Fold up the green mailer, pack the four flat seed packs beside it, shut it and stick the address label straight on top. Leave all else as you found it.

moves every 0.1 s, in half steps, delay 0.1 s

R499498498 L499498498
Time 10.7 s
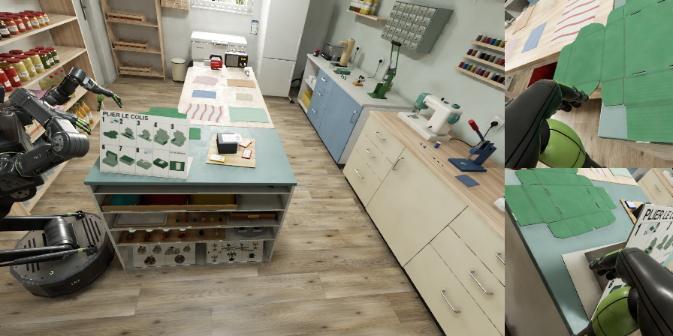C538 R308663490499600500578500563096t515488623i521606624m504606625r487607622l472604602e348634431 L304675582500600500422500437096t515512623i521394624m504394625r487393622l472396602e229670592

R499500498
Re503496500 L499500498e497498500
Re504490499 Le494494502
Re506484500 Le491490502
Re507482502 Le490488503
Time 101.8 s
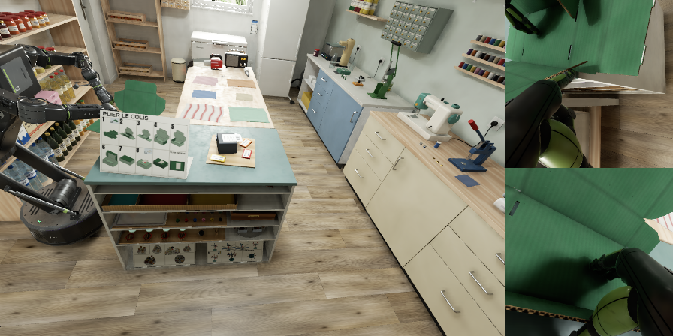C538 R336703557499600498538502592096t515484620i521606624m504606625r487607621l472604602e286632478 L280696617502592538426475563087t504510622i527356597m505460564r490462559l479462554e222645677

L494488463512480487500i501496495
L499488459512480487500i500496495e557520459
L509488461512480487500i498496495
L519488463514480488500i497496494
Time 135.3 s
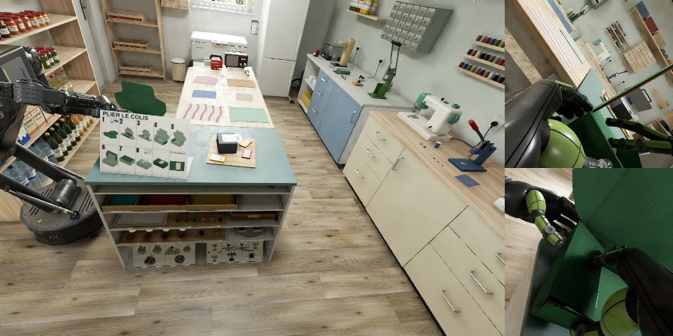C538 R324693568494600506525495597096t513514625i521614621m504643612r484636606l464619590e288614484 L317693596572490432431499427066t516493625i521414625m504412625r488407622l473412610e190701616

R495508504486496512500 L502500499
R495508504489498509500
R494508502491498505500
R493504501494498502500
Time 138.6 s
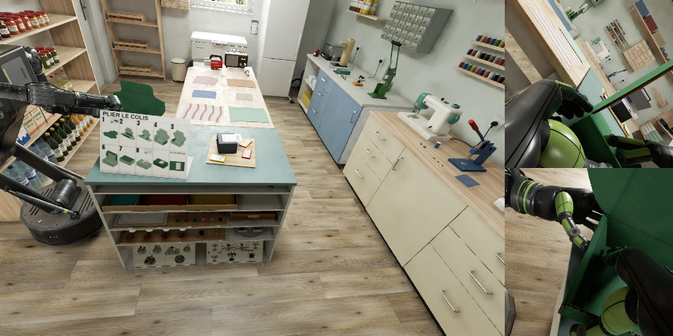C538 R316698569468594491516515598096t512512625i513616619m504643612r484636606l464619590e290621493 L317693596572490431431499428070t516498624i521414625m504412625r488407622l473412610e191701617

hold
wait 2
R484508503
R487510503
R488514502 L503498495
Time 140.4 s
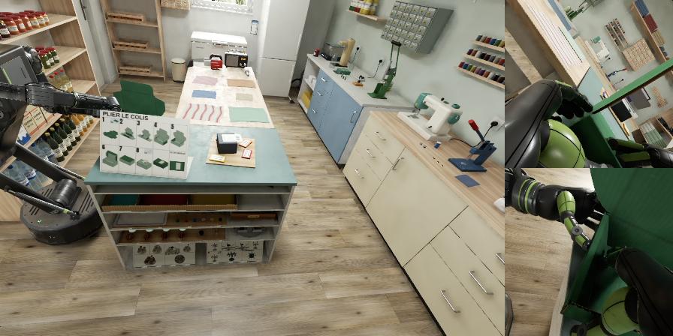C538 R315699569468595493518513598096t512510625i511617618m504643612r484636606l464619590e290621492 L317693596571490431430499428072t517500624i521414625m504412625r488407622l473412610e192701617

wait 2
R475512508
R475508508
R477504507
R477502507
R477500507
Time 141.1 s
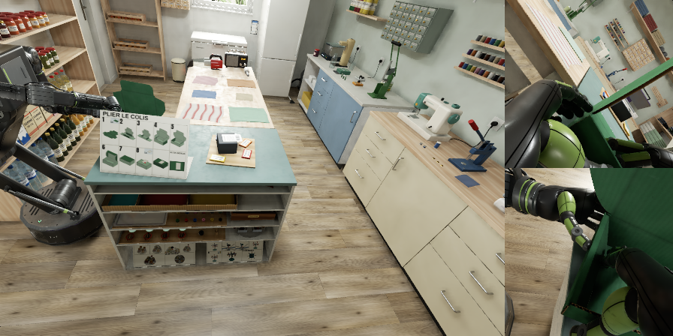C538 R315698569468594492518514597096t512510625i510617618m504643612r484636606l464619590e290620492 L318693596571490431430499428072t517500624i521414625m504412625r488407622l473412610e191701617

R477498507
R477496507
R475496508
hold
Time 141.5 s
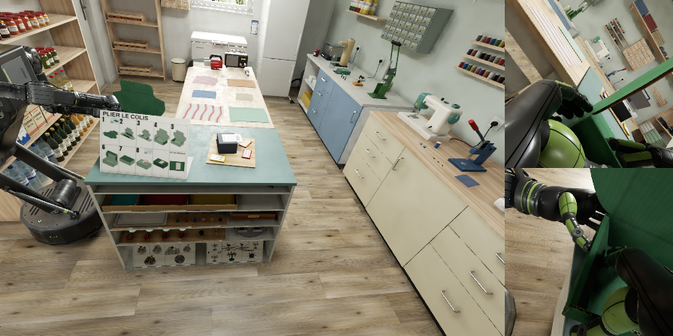C538 R314698569468594491517515597096t512510625i510617618m504643612r484636606l464619590e290619492 L317693596571490430430499429073t517502624i521414625m504412625r488407622l473412610e191701617

R478500508
hold
hold
hold
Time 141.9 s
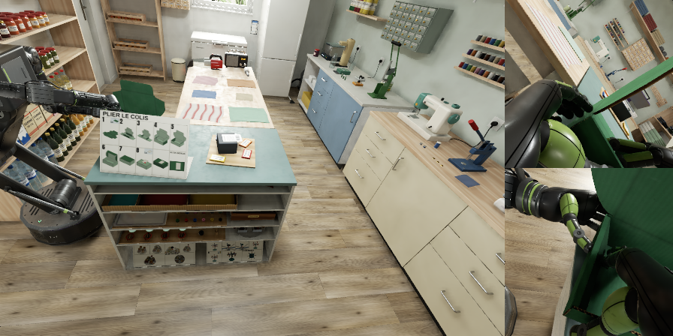C538 R313697569468594491517516597096t512510625i510617618m504643612r484636606l464619590e290619492 L317693596571490430430499429074t518502624i521414625m504412625r488407622l473412610e191701618

hold
hold
hold
hold
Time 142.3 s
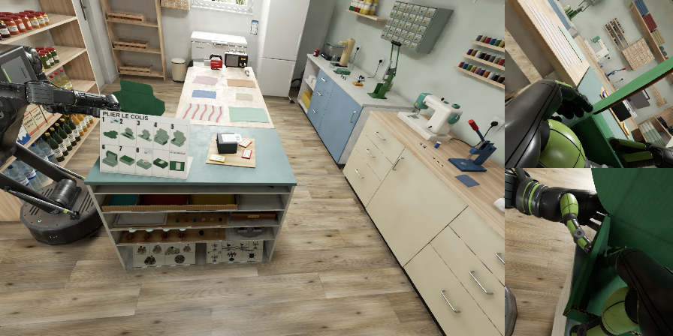C538 R313697569468594490517516597096t512510625i510617618m504643612r484636606l464619590e290619492 L317693596571490430430499429074t518502624i521414625m504412625r488407622l473412610e191701618

hold
R480500507
R478500508 L508496494
R477500507
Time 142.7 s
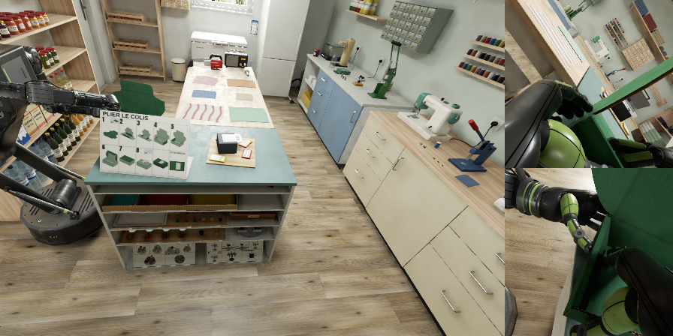C538 R313697569468594490517516597096t512510625i510616618m504643612r484636606l464619590e290619492 L317693596571490430430499429074t518502624i521414625m504412625r488407622l473412610e191701618

R475500508 L510496494
R475500508
R475500508
R475500508
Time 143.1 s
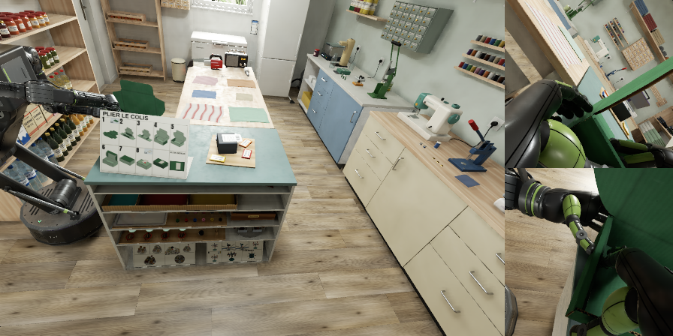C538 R312697570468594490517516597096t512510625i510616618m504643612r484636606l464619590e289618492 L318693596571490430430499429074t518503624i521414625m504412625r488407622l473412610e192700618

L509498492
R481500506
L506496495502494499500
hold
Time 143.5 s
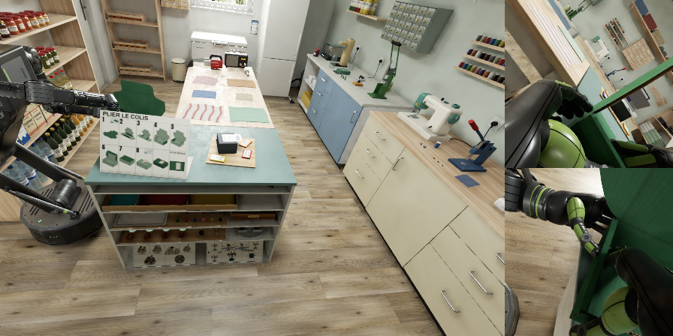C538 R311697570467594490517516597096t512510625i512615619m504643612r484636606l464619590e289618492 L318694596571490430430499429074t518502624i521414625m504412625r488407622l473412610e192701617

hold
hold
R484504506
R484508506
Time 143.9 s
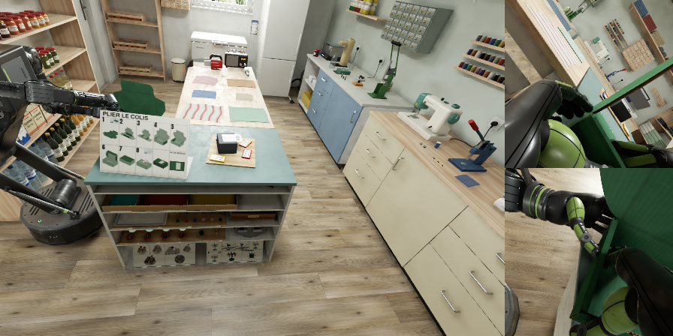C538 R311698570467594490517516597096t512511625i512615619m504643612r484636606l464619590e289618492 L318694596571490431430500428074t518502624i521414625m504412625r488407622l473412610e192701616

R483512504
R483514504
R481518506
R481518506
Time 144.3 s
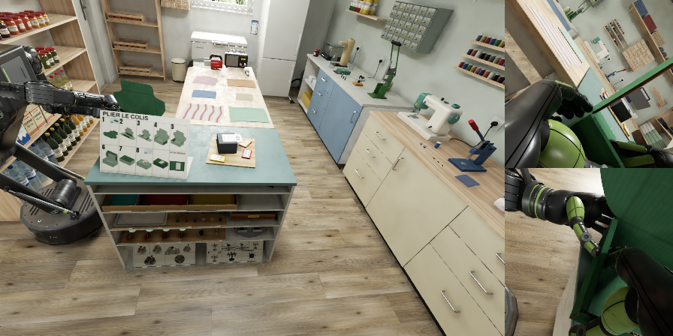C538 R311698570468594491517515597096t513509625i512615619m504643612r484636606l464619590e289619492 L318694596571490431430500428074t518502624i521414625m504412625r488407622l473412610e192701616

R483518504
hold
hold
hold
R491508505 L503496495
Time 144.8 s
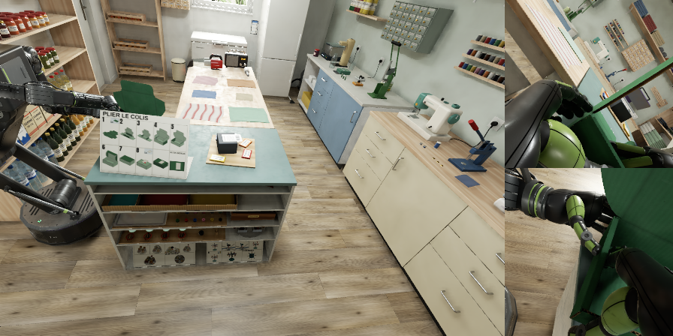C538 R311699570468594492517515597096t513509625i512616619m504643612r484636606l464619590e289620492 L318694596571490431430500428074t518502624i521414625m504412625r488407622l473412610e192701616

R501500504 L499496496
R518494500 L496496501
R535488494498494501500e503506519 L492494506
R538482489503496497500 L488494510t499496500
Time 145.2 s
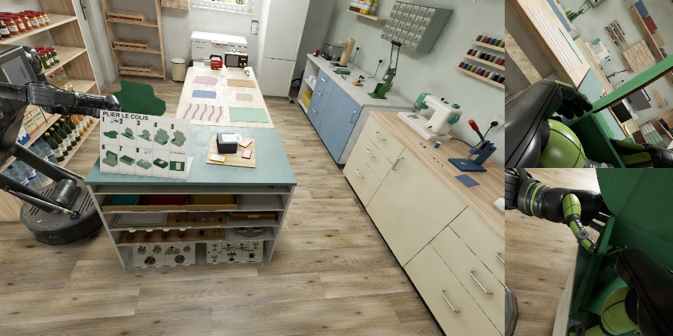C538 R315698570467594490515516598096t514511625i519615620m504643612r484636606l464619590e290621494 L317693597572490432431500427069t516497625i521413625m504411625r488407622l473412610e191701616

R534480487508498494500 L486492512t500498500
R527482485509502489500 L485492513
R525478486512504487500i500499500 L485492513
R519476489514504485500 L486492512
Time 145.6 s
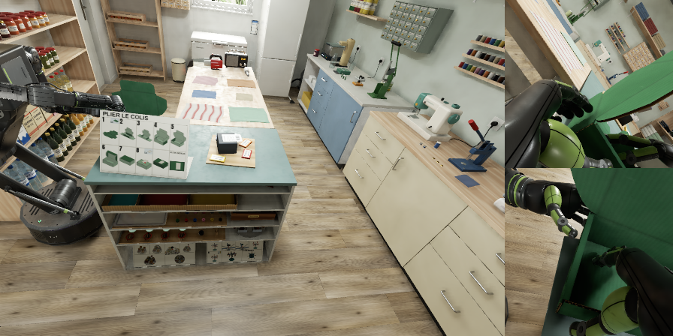C538 R323694567472596495516509598096t513514625i521613621m504643612r484636606l464619590e289621490 L315692599573490432432500427065t516494625i521414625m504412625r488407622l473412610e188700618

R515478490514504485500 L485492510
R513476491514504485500 L484490509
R509474492515504487500 L482490507
R503478495512502490500e492494472 L485492505
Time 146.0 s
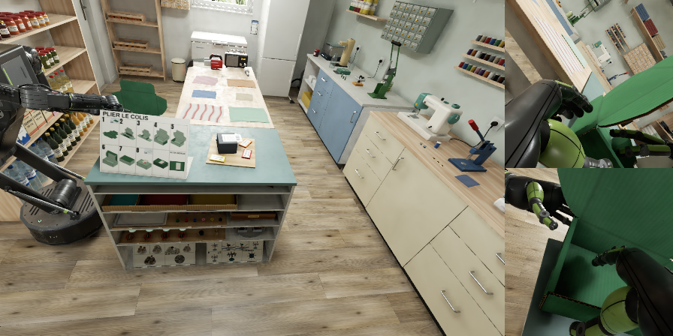C538 R327690566483598507519496598096t513514625i521612621m504643612r484636606l464619590e288620482 L312691602573490432432500427065t516493625i521414625m504412625r488407622l473412610e185699621

R499484496509502492500 L490494503
L494496502
hold
hold
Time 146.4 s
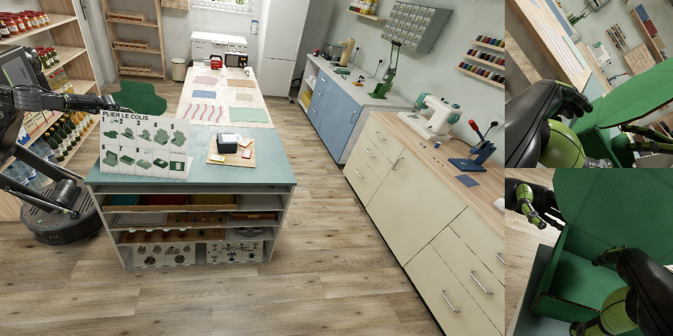C538 R327687565488598513520490597096t513514625i521612621m504643612r484636606l464619590e287619479 L310690602573490432432500427065t516493625i521414625m504412625r488407622l473412610e183699623

R497498500
Rt500494500i500486504m500476511r503474513l504491508 Lt499501500i500498500r500505500
R492494499499498498500t502493499i500476504m500452513r503459515l508477516
R487490498500498497500i500479503
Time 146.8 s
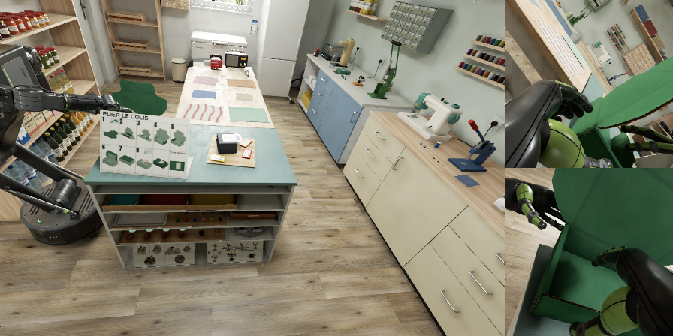C538 R327687565487598513520490597095t513513626i521609622m504636616r485629611l465617592e287619479 L310690602573490432432500427065t516494625i521414625m504412625r488408622l473412610e184699622

R482484497502498499500t501497499i501485501r501481503l504487508
R478480495502496499500t500499499i501487500m500488500r501486501l501494503 L497496500
R475480495503494497500t500502499i500488500m500488500r500487500l500485503 L487494498504494502500
R475480495503496497500t500506499i500495500m500488500r500488500l500493503 L476490494510488505500
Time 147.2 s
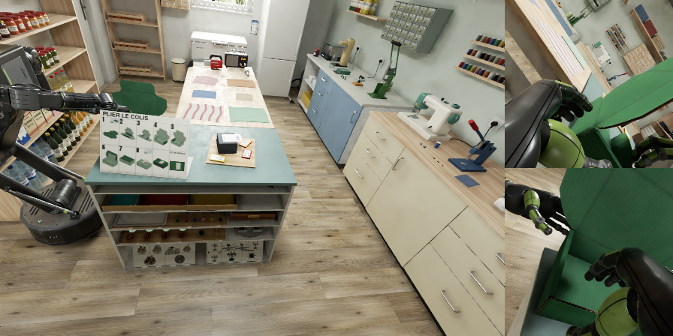C538 R323684565489599513517489598063t515508625i521581625m504591625r488588622l472594607e286617475 L310690602573490432432500427067t515494625i521413625m504412625r488412622l473412610e182699622

R475482495502496496500t500510500i500496500m500488500r500490500l500492501 L464484489515484508500
R475484492500496497500t500503500i500497500m500499500l500491500 L454480486519478510500e461494494
R477488491502496499500t501513499i500491499m500498500 L451480486519476510500
R478490490503496497500t500503500i500499500m500495500l500497500e493492482 L454480486519476510500
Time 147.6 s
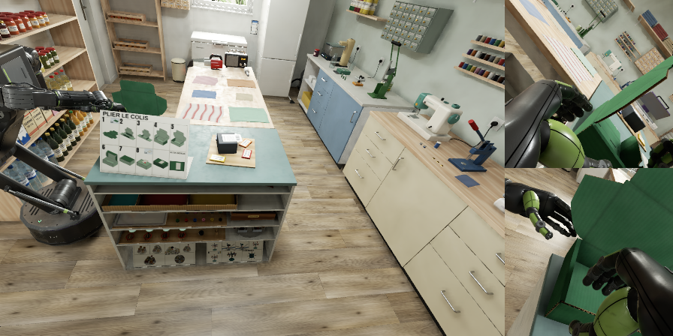C538 R318681563491599514514488598048t515515624i521575625m504581625r488577622l472580609e284614471 L302687600582503443443505418067t515494625i521413625m504412625r488412622l473412610e174698620

R478494487503498497500t501509499i500496499m500495499l500499500 L461482486520476512500e476498475
R479496484504500499500t500498500i500504500m500496500 L470486486522476510500e491502489
R479496484504502499500 L478490490522480510500e504504502
R477492485506504498500t499496501i500504501 L488488492525486510500e515502511
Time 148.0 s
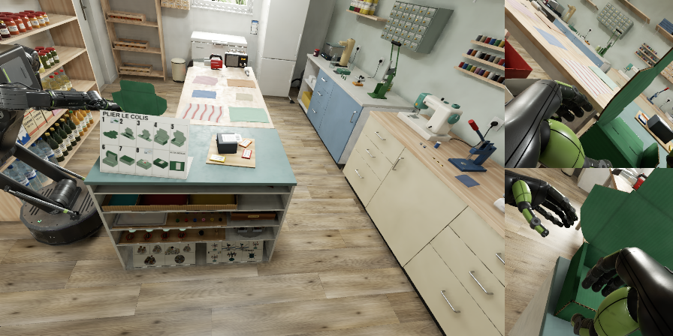C538 R314680560492598517513484598038t516521624i521573625m504576625r488576622l472578609e282613465 L294685598590518461458515410067t515494625i521413625m504412625r488412622l473412610e171698617

R474496485506504498500 L491490492528492511500
R473496484506504498500 L494492492530498511500
R473496484506504498500 L495492491532500512500e518504511
R474496485506504498500 L497492490532500512500
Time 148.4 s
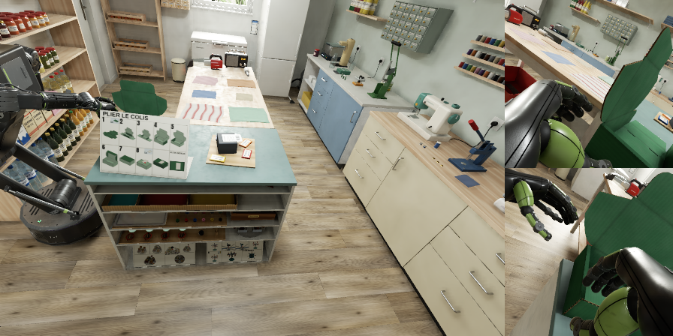C538 R309679557495598521516480597042t515518625i521575626m504575625r488576622l472577609e278612459 L293684597590534471461531413067t515494625i521413625m504412625r488412622l473412610e174698619

R474496485506504498500 L497492490532498512500
R474496482506504498500e481494474 L497492490530498511500
R476498481506504498500 L497492490532500510500e518502500
R476498481506504498500 L497492490533500511500
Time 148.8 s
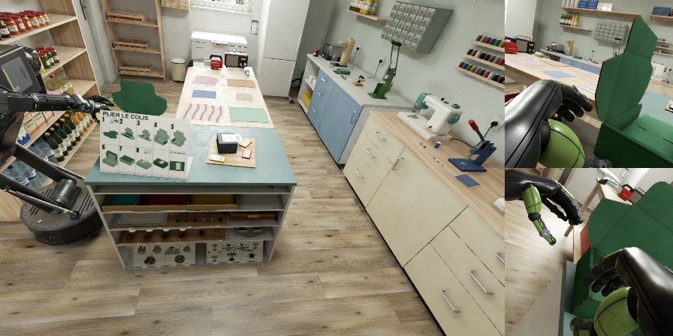C538 R304679553497596526518475595042t515518625i521575626m504575625r488576622l472577609e274611453 L292683595586548482458547422067t515494625i521413625m504412625r488412622l473412610e178700619

R476496484506504498500 L498492488532498512500e531500508
R474498482504504499500 L500496487530498511500e541504517
R476496484506502498500 L501496489532498512500
R477498485506502498500 L501494489532498512500e531504497
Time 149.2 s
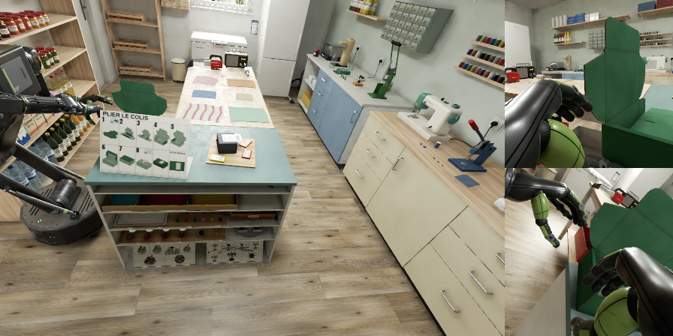C538 R299678549500595530521470593042t515518625i521575626m504575625r488576622l472577609e269612447 L292682592581558497454561435067t515494625i521413625m504412625r488412622l473412610e185700620

R479500484506504498500 L502492487530500511500e538500504
R480500486506504498500 L501494489528500511500e542498512
R486500493 L500496494518500508500
R494498500
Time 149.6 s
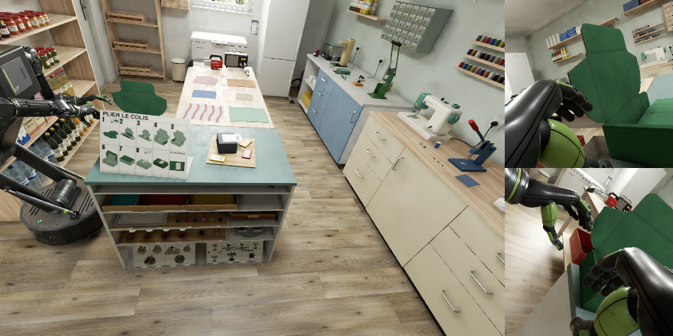C538 R295679546502594535523466591042t515518625i521575626m504575625r488576622l472577609e265613443 L293681590576564511449569449067t515494625i521413625m504412625r488412622l473412610e192700621

L497500503500500500500
L497498503
hold
hold
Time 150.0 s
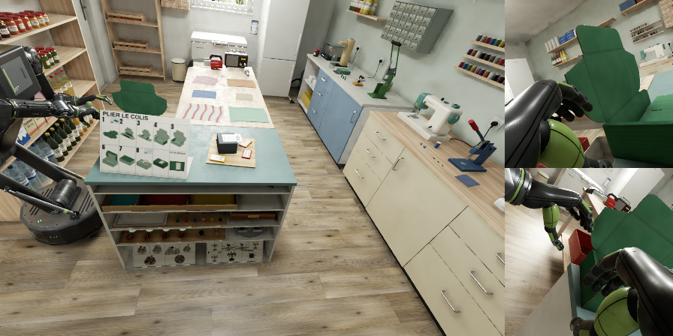C538 R295679546502594535522466591042t515518625i521575626m504575625r488576622l472577609e265613443 L293682590575565512448569450067t515494625i521413625m504412625r488412622l473412610e192700621

R497498503
R497496505
hold
R497498503
hold
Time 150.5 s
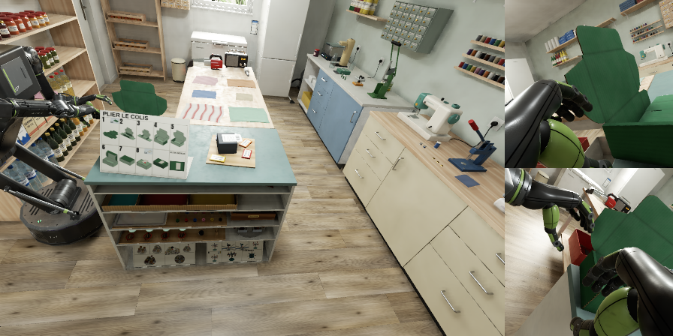C538 R295678546502594535522466591042t515518625i521575626m504575625r488576622l472577609e266612443 L293682590576565511448569450067t515494625i521413625m504412625r488412622l473412610e192700621

hold
hold
Re495520491
Re491536487
Re491540487
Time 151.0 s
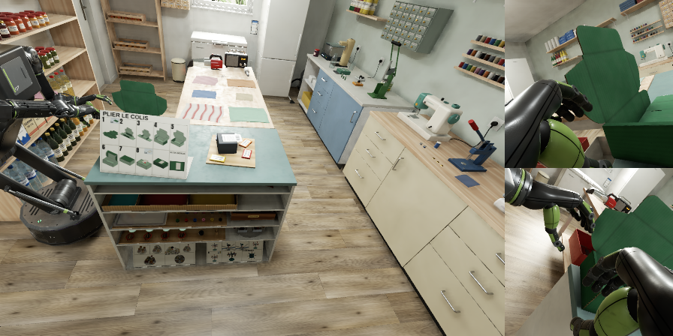C538 R295678546502594535522466591042t515518625i521575626m504575625r488576622l472577609e265616442 L293682590575565511448569450067t515494625i521413625m504412625r488412622l473412610e192700621

Re491540489 Le501500502
Re489538491 Le501504502
Re491544492 Le503506500
Re490540495
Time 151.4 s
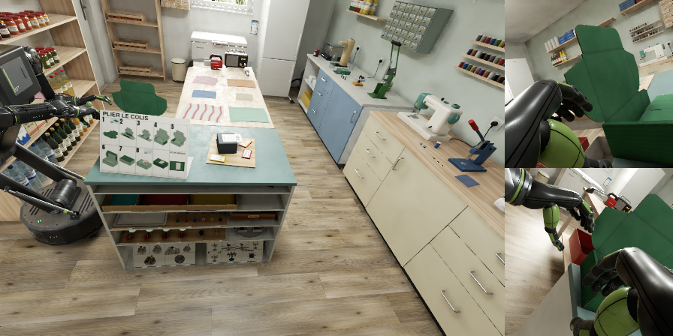C538 R295678546502594535522466591042t515518625i521575626m504575625r488576622l472577609e263625440 L293681590576565511448569450067t515494625i521413625m504412625r488412622l473412610e193700621

Re489542493
Re489542496
Re490542498
Re490540501
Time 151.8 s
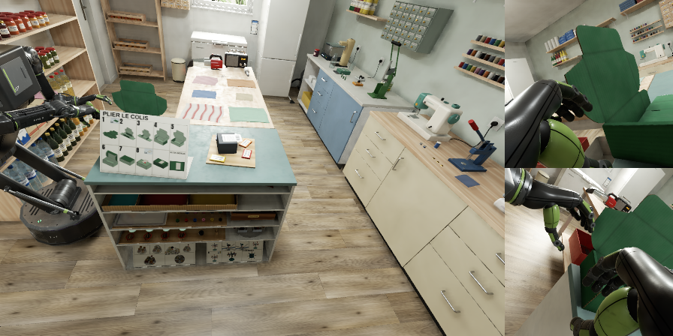C538 R295678546502594535522466591042t515518625i521575626m504575625r488576622l472577609e260634439 L293681590576565511448569450067t515494625i521413625m504412625r488412622l473412610e193700621

Re488544502
Re490542503
Re488546505
Re488548508
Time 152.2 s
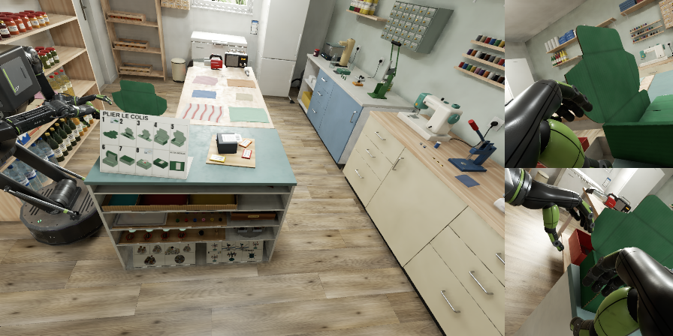C538 R295679546502594535522466591042t515518625i521575626m504575625r488576622l472577609e258644440 L293682590575565511448569450067t515494625i521413625m504412625r488412622l473412610e193700621

Re488548510
Re488550513
Re486552517
Re484554521
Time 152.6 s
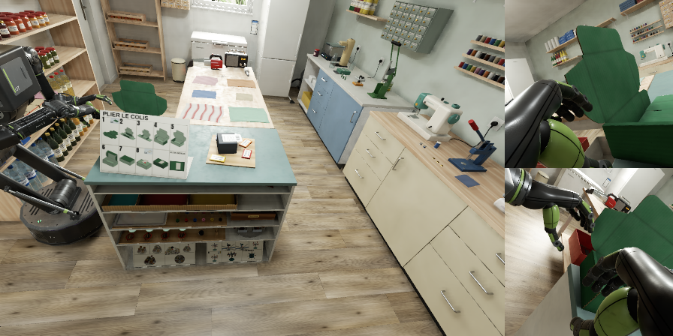C538 R295678546502594535522466591042t515518625i521575626m504575625r488576622l472577609e255655442 L293681590576565511448569450067t515494625i521413625m504412625r488412622l473412610e193700621

Re485558526
Re485560531
Re484560537
Re483560541
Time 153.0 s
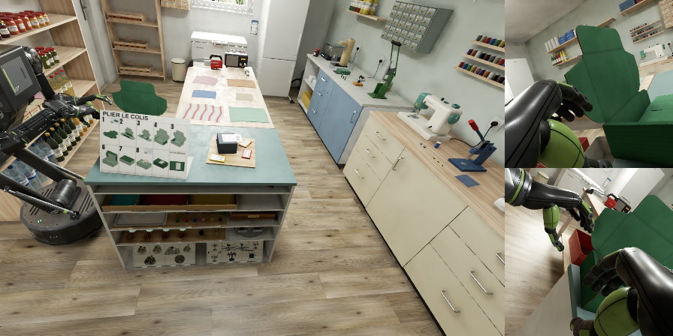C538 R295678546502594535522466591042t515518625i521575626m504575625r488576622l472577609e251668449 L293681590575565511448569450067t515494625i521413625m504412625r488412622l473412610e193700621

R495500497502500499500e478544527 L499498498508500503500
R487500488503502497500 L502498493522498507500
R482500482505504496500 L504496486529498509500
R481500477506504498500 L504496486532498512500
